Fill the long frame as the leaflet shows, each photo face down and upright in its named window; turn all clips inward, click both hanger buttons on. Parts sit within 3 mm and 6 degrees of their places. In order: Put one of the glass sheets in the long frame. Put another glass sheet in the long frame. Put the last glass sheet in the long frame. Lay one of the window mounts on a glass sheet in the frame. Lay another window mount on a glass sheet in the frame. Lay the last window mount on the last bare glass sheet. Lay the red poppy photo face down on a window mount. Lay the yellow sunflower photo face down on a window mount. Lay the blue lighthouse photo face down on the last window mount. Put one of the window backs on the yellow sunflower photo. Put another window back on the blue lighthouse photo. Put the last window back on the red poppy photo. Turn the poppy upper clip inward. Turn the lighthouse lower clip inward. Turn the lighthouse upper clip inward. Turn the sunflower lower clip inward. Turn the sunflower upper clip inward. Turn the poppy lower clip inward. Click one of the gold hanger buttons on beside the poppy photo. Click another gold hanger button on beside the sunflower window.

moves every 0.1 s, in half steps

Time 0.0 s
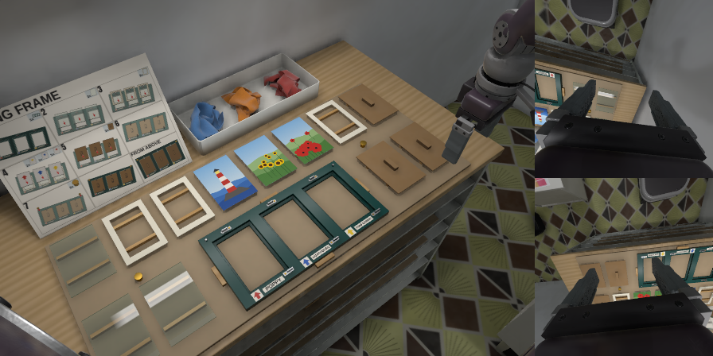C551 R588643386500600501423500436094e593531343 L448641266500600500423500437094e481525248

R500498498 L500498498
B503498499
B511493497
B522486495
B532480493
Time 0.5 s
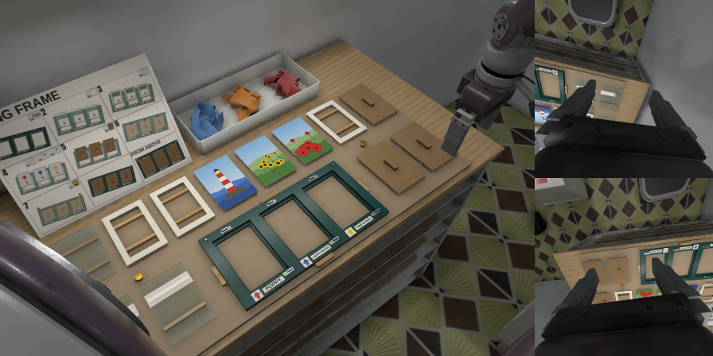C551 R589642392500600501422501437094e593531349 L447641274500600501422500438094e480525255

B541475491
B547471490
B551468489
B552467488
B550468489
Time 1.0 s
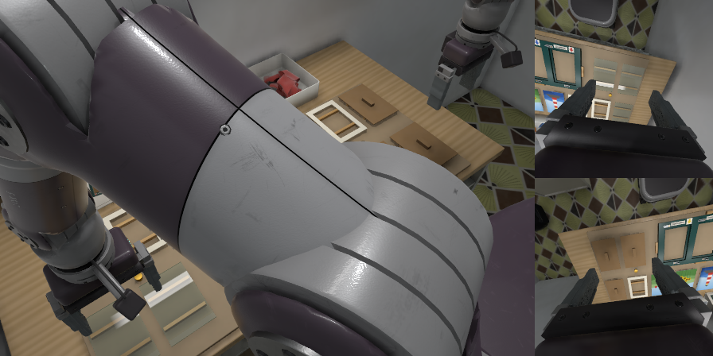C551 R591644425500600501420500441094e594531379 L444641313500600500419500441094e477525289

B547470490
B542474490
B534479492
B524485495
B514492497
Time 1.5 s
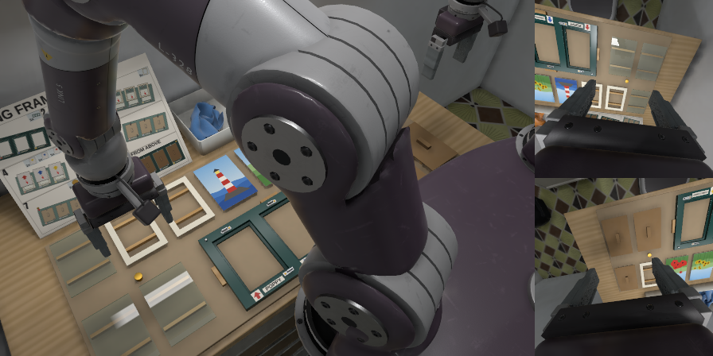C551 R594644446500600500418500443094e596530402 L444641338500600500418499443094e476525316

hold
hold
hold
hold
hold
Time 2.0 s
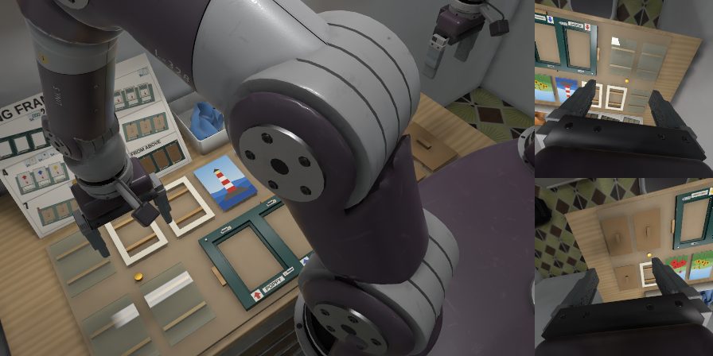C551 R594643446500600501418500443094e595531403 L444641338500600500418500443094e476525318

hold
hold
hold
hold
hold
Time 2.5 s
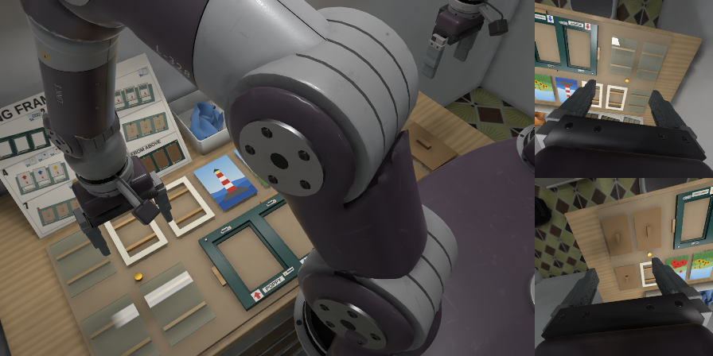C551 R594643446500600501418500443094e595531403 L444641339500600500418500443094e476525318

hold
R500498500 L500498500
Re499504496 Le505504497
Re499506492 Le509508495
Re500508490 Le511508494
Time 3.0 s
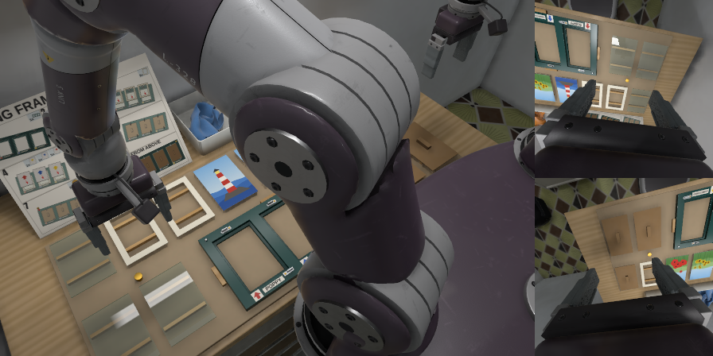C551 R594643446500600501418500443094e595532403 L444641339499600500418500443094e477526317

Re500510488 Le511510494
Re500514486 Le514514492
Re501516484 Le516516491
Re501516484 Le518516489
Re501516484 L500496498e518518489
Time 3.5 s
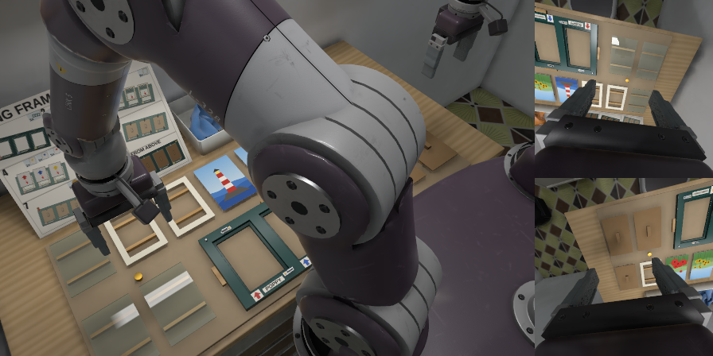C551 R594643446500600501418500443094e595535398 L444641339499600500418500443094e481529315

Re501518484 Le516518491
Re500518486 Le514518492
Re500516488 Le514518492
Re500516488 Le514518492
Re500518488 Le512518492
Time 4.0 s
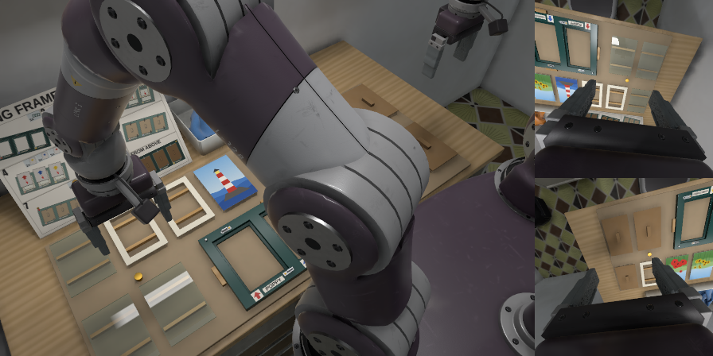C551 R594643446500600501418500443094e596539394 L444640339499600500418500443094e485534312

Re500518488 L500500498e511518494
Re500518488 Le511520494
Re500518488 Le512520492
Re500520490 Le511520494
Re500520490 Le511520494
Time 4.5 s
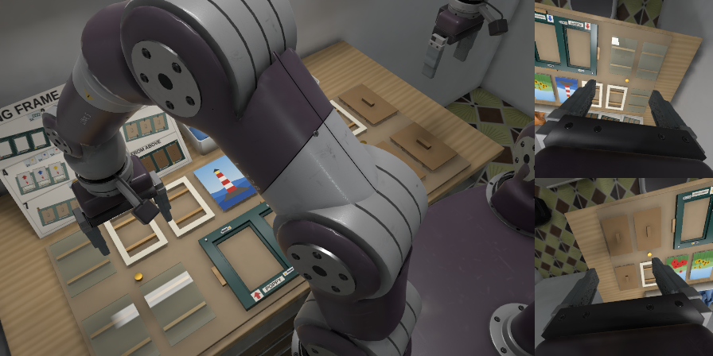C551 R594643446500600501418500443094e596544390 L444641339500600500418500443094e489539310

Re500520490 Le511520494
Re500520490 L500500498e509520493
R500500498e499520492 Le511522494
Re499520492 L500500498e511522494
Re499518492 Le507518495
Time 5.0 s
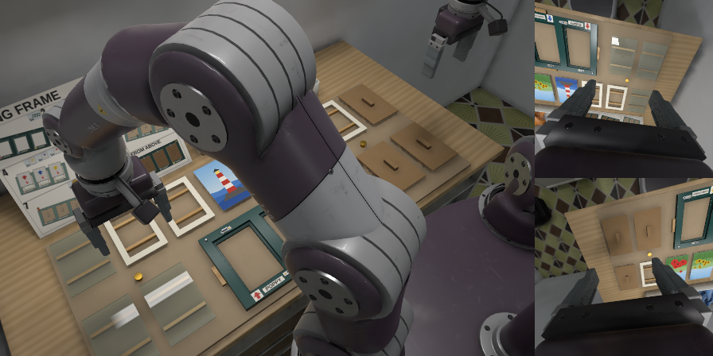C551 R594643446500600501418500443094e596549387 L444641339500600500418500443094e492545307

Re501510496 Le504510499
R502500498
hold
hold
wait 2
R500502498e500504500 L500502498e500504502
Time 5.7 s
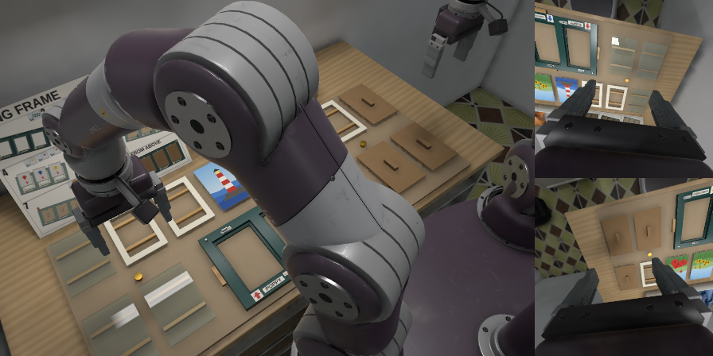C551 R594643446500600501418500443094e596551386 L444641339500600500418500443094e493546307

R500512498e500514500 L500512498e500514502
R500526498e500526502 L500526498e498524502
R500538498e499532504 L502538498e495530503
R500534498e499530504 L500536498e498530502
R500528498e500528500 L500530498e500528500
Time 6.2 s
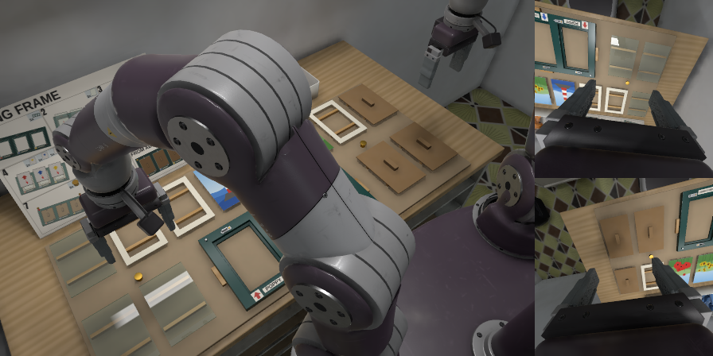C551 R594651446500600501418500443094e596557387 L444648339500600500418500443094e492552308

R500526498e500528500 L500526498e500528500
R501524496e500528500 L502524498e500528500
R500524498e500528500 L500524498e500528500
R502526498e500528502 L500528498e500530500
R500528498e500528500 L500528498e500528500
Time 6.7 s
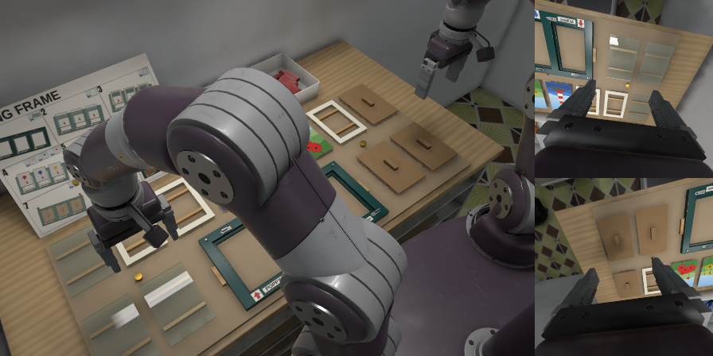C551 R594658446500600501418500443094e596565387 L444655339500600500418500443094e492560308

R500526498e500528500 L500524498e502528500
R500526498e500528500 L500526498e500528500
R503526496e500528500 L500526498e500528500
R500526498e500528500 L500528498e500528500
R500526498e500528500 L500526498e500528500
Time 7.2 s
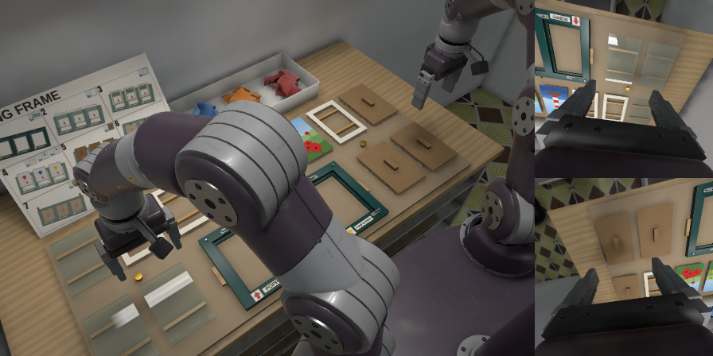C551 R594667446500600501418500443094e596573387 L444664339500600500418500443094e492568308

R500526498e500528500 L500526498e500528500
R500524498e500528500 L500526498e502528500
R500526498e500530500 L502526498e500528500
R500526498e500530500 L502526498e500528500
R502518498e500526498 L500520498e504528499
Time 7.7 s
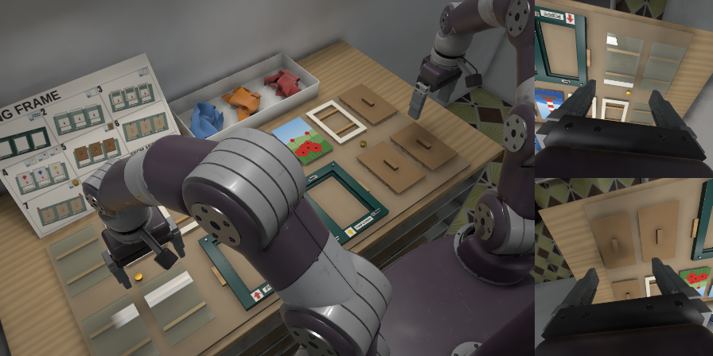C551 R594674446500600501418500443094e596581387 L444672339500600500418500443094e492576308

Re501516496 Le504516499
R500500498
R500500498
hold
hold
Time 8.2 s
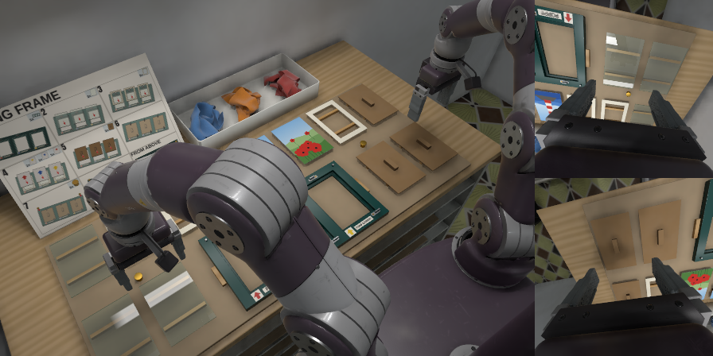C551 R594675446500600501418500443094e596583386 L444673339500600500418500443094e493578307

R483508507502500500490 L487506504502500500500
R462516518502500502469 L470514509506500501496
R438528532504500503500 L446526519510498502500
R417538542506500503479 L426536528513498504495
R409542545507498505500 L416540530513498504500
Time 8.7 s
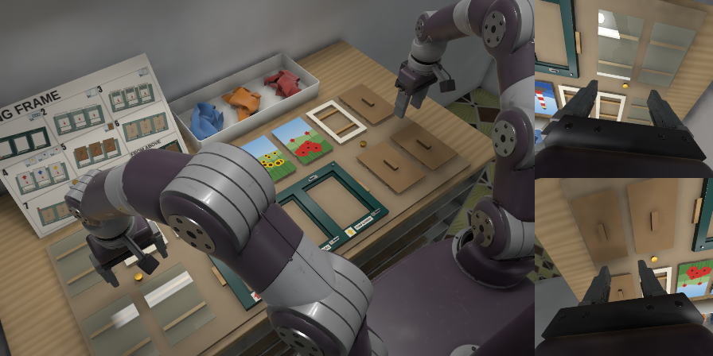C551 R581682453499600503418500443041e590588393 L433678343499600507418503443087e483583310

R409542545507498505500 L416538530515498505500
R413542546507500505500 L416538530515498507500
R413542546509500506500 L416538530515498507500
R411542547509498506500 L416538530517498507500
R413540546507498505500 L416538530517498507503
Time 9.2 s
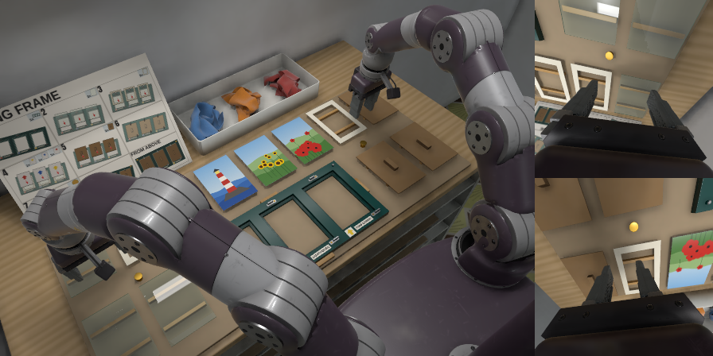C551 R555694466495600508419501442042e577602404 L409689352495598520419508442087e466598315

R431532535505500505500 L418536530515498507500
R453522524505500505500 L422536529515498507495
R478508512 L439526522513498506500
L461516514
L483504507506500503500
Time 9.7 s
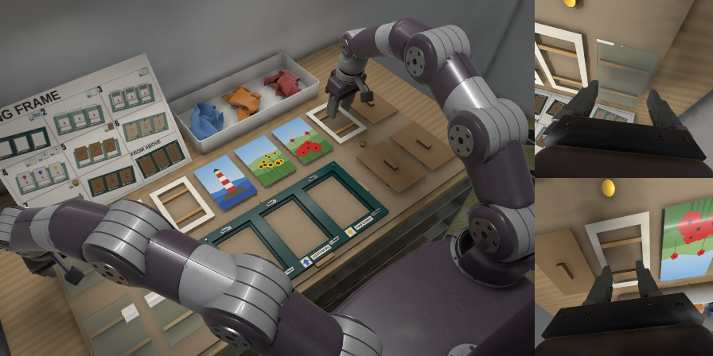C551 R544699472492599511419500442042e572610408 L390698359492595530419511442085e454615317

hold
hold
hold
hold
hold
R504498499 L504496499
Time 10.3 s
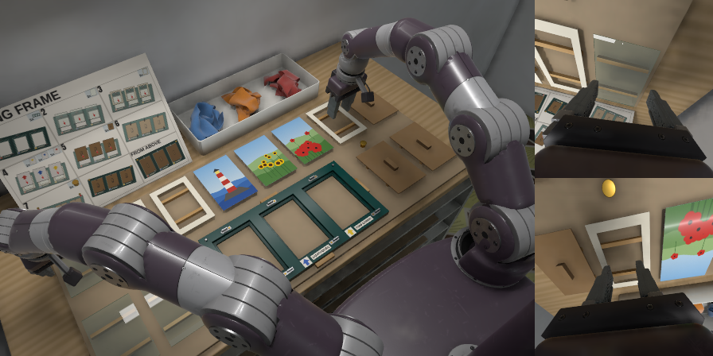C551 R544699472492599511419500442042e572610408 L390698359491594531419511442085e453615316

hold
hold
hold
L500514502
L499532504
L501536504
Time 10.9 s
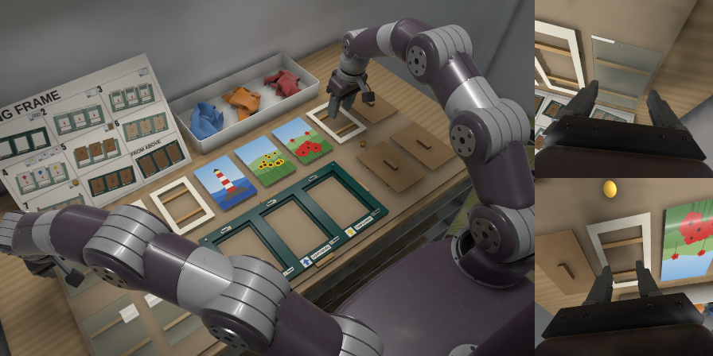C551 R544699472492599511419500442042e572610408 L390701360491595531419511442085e453618317

L504530503500498502500
L513516506
L522504512498500502500
L524498514495500507500
L522500514492500511500
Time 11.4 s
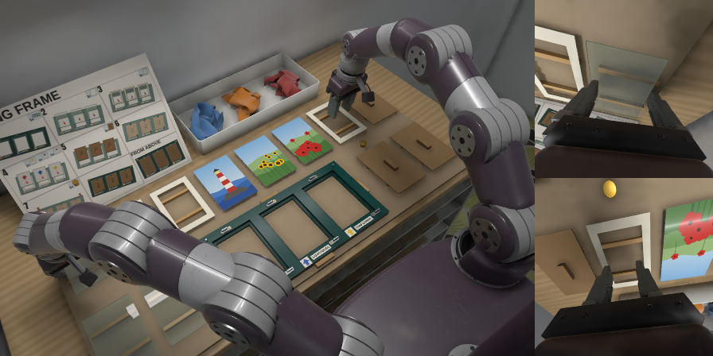C551 R544699472492599511419500442042e572610408 L393706362488595529419508441086e454617320

L520500512492502511500
L519500509494502509500
L517500507497500506500
L511496504498500502500
L515482507
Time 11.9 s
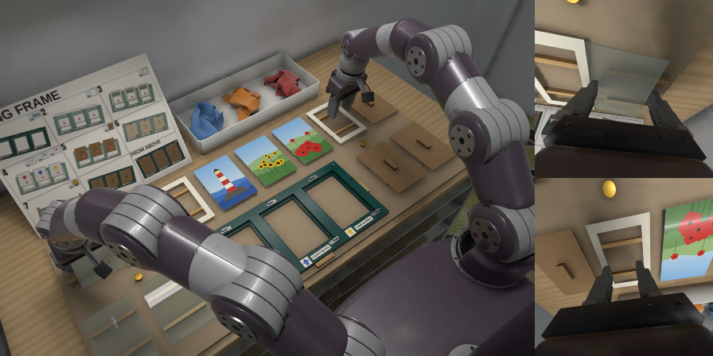C551 R544699472492599511419500442042e572610408 L396706365481595525419499442087e458613322

L519464509
L528448513
L535442520
L541448523501498496507
L535456522
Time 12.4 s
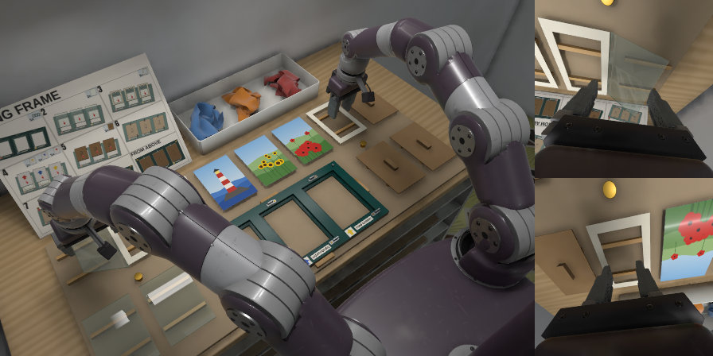C551 R544699472492599511419500442042e572610408 L401693369480595524419498441086e465604323

L522478512501500496490
L508492503500502498460
L500498500502502498460
L500498498502500500460
L502496498500500500461
